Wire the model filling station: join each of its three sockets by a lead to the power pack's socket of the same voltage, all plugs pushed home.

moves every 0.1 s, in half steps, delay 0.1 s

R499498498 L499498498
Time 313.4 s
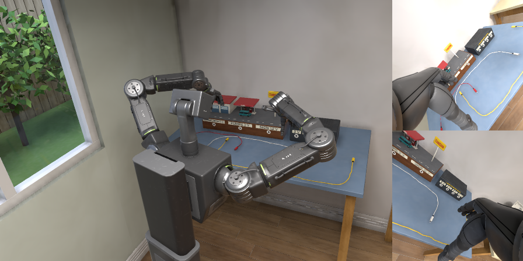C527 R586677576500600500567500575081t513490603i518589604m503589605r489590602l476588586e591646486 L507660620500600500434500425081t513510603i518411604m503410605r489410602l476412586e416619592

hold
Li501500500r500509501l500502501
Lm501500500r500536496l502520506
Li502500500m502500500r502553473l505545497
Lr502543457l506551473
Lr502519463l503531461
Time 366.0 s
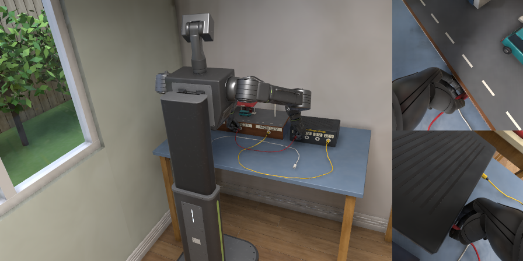C527 R622740667470589533580542458008t512529604i519550605m505550605r492536547l482535542e606652598 L542739709567573485564433462008t510470604i520449605m503450606r492464547l482465543e467653687

hold
Lt505477490m502515492
R497500505 L503498503
R496500501 L500498500
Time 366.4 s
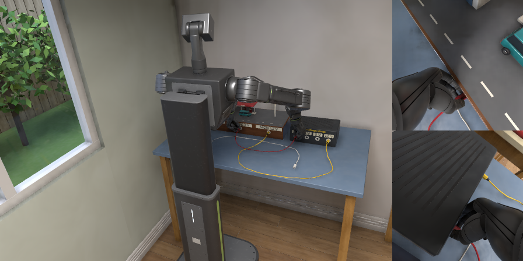C527 R622740667470589533580542458008t511529604i519550604m505550605r492536547l482535542e606652599 L542740710567573485564433462008t510470604i520449605m507449606r492464547l482465543e467653687

R496500499 Lm496514493
hold
Lt506476489
hold
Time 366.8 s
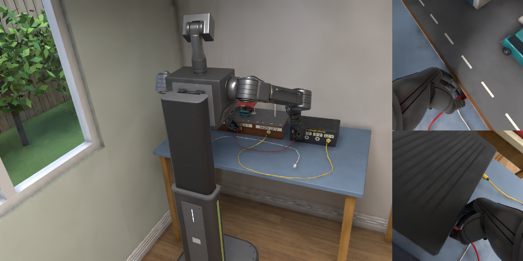C527 R622740667470589533580542458008t512529604i519550604m505550605r492536547l482535542e606652598 L542740710567573485564433462008t510470604i521450605m506450606r492464547l482465543e467653687

hold
R498500499 L497500497
R497500495 L495502495
R498500492
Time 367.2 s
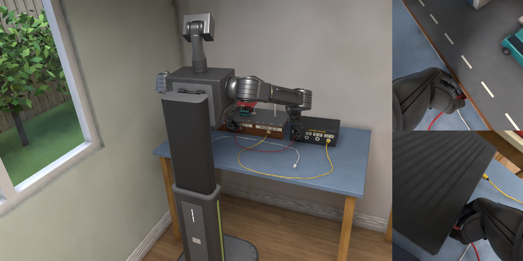C527 R622740667470589534580543458008t512529604i520550604m505550605r492536547l482535542e606652598 L542740710567573485564433462008t510470604i521450605m505450606r492464547l482465543e466653687

L495502495
R497500495499500498500
R497500495 Lt506475489
hold
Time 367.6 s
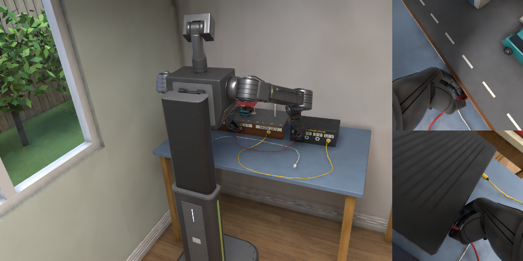C527 R622740666470589534580542458008t513529604i520550604m505550605r492536547l482535542e607651597 L541740709567573485564433461008t511471604i521451605m505451605r492464547l482465543e466653688

hold
R498498499500500500500
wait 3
R498498499
hold
Lt506474488i497511495
hold
Rt503523490m499487494 Lt506475490i497511496m500512494
Rt502512496i499495498m499494497 Lt503488496i499505498m500506497
Rt500499500i500501500m501500500 Lt500501500i501500500m499500500
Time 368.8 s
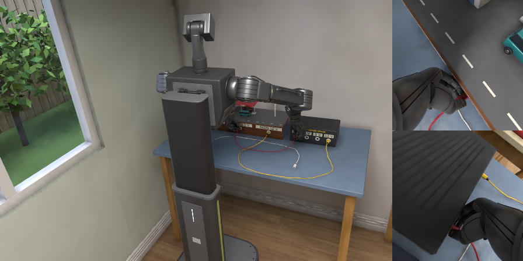C527 R622740666471589534580542458008t513529604i520550604m505550605r492536547l482535542e607651597 L541740709567573485564433461008t512471605i520450605m506451605r492464547l482465543e466653688

Rm500501500 Li501499500m499499500
Rt500499500i500502500m500502500 Lt500501500i500498500m500498500
Rt500499500i500502500m500502500 Lt500501500i500498500m500498500
Rt500497500i500503500m500503500 Lt500502500i500497500m500497500
Rt500491500i500507501m500507500r500498502l500499501 Lt500509500i500492501m500492500r500500502l500501501
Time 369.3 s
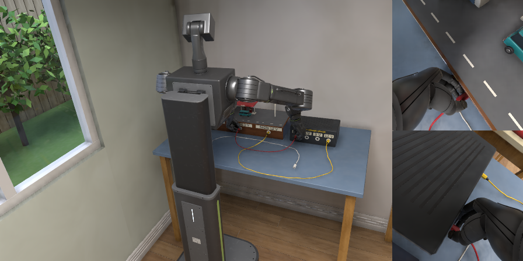C527 R622740666471589534580542458014t513526605i520553605m506553605r492536547l482535542e607651597 L541740709567573485564433461014t512474605i521448605m505448606r492464547l482465543e465653688

Rt500493500r500498505l500498504 Lt500508500r500502505l500502505
Rr500499505l500499503 Lt500505500r500501503l500501503
Rr500500503l501499505 Lt500501500r500501504
Rr500500502 Lr500501504l500500501
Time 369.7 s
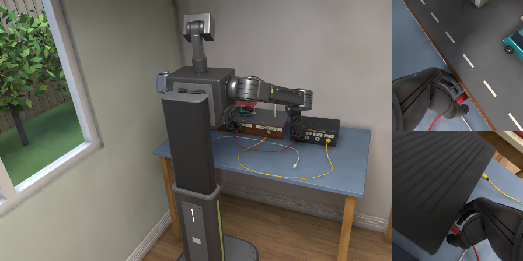C527 R622740666471589534580542458027t513519605i520559606m505559605r492534552l482533546e607651597 L541740709567573485564433461028t512482605i521441606m505441606r492465551l482467546e466653688

Rr500500502l501500503 Li499500500
hold
Rr500500502l500500501 Lr500500501l500500501
R497490488 L488488493501502502500
R496476470498496499500 L473474482501504504500l501500501
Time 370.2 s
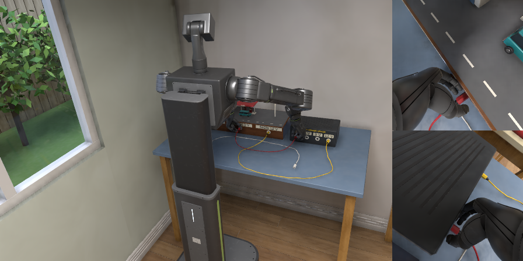C527 R622740666471589534580542458028t513519605i520559606m505559605r492534555l482533550e607651596 L541740709567573485564433461029t512482605i520441606m505440606r492466555l481467548e465653688

R491462451497488495500 L459462469503512510500l501500502
R485454436493476489500 L449454457507524519500
R475454428492460486500 L448454445513542526500
R469458423489442482500 L447456440519560532500e489448520
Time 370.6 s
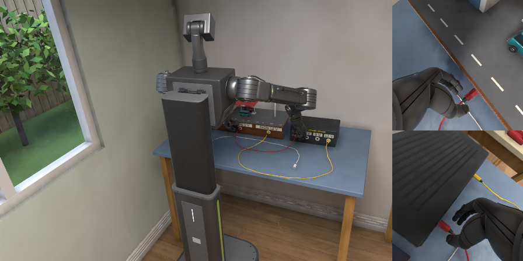C527 R621736661471591531583540461028t513519605i520559606m505559605r492534555l482533550e610648591 L537736706563576483564436457029t512482605i520441606m505440606r492466555l482467549e461649690

R468470426491424488500 L445466442515578525500e480452518
R473480430494406502500 L444480451506596515500e465460516
R479490435495394514500 L440492460495608505500e450466513
R482496441495386522500 L439498466487616499500e447474510
